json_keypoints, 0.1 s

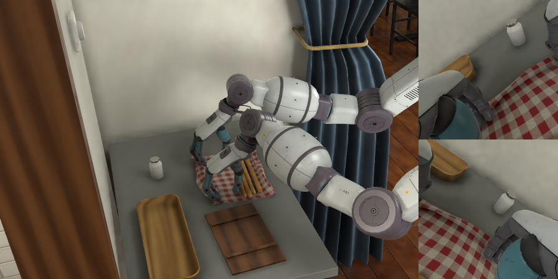R 855 -264 872, -4 -1 -100, 96 27 -4, 48, tips 21 24 153, 29 91 155, 6 93 154. L 805 -81 871, -4 -1 -100, -96 -27 4, 39, tips 21 -28 153, 30 -87 154, 6 -87 154. Base. Camera 653 1311 1912, 11 -85 -52, -99 -8 -9
{"right": {"points": [860.1, -262.5, 991.7, 822.9, -273.0, 873.1, 887.9, -254.5, 870.4], "thumb": [21.2, 23.6, 153.4], "index": [29.4, 90.6, 154.6], "middle": [5.9, 92.6, 154.4]}, "left": {"points": [809.9, -79.6, 991.2, 776.5, -88.6, 872.6, 832.9, -72.8, 870.0], "thumb": [21.1, -27.9, 153.3], "index": [29.7, -86.9, 153.9], "middle": [5.8, -87.1, 154.3]}, "base": [0.0, 0.0, 0.000]}

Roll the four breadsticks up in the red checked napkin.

{"right": {"points": [875.8, -257.6, 989.7, 837.4, -268.7, 871.3, 904.3, -249.7, 868.3], "thumb": [21.3, 23.1, 153.5], "index": [29.4, 94.5, 154.6], "middle": [5.8, 93.7, 154.4]}, "left": {"points": [823.6, -75.0, 989.2, 789.7, -84.2, 870.6, 847.0, -68.1, 868.0], "thumb": [21.3, -28.2, 153.3], "index": [29.7, -87.8, 154.9], "middle": [5.8, -87.9, 154.7]}}
